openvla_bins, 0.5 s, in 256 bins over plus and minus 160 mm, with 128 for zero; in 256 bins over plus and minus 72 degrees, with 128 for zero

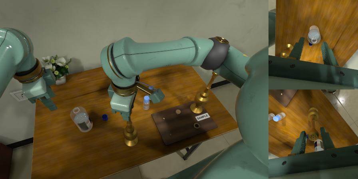R -18 67 488, 2 61 79, -25 77 -59, 36. L -266 35 505, 3 61 79, -40 -72 57, 44. Camera 678, -2 -61 -79

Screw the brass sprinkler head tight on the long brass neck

128 129 130 128 128 128 0 128 128 128 128 128 128 102
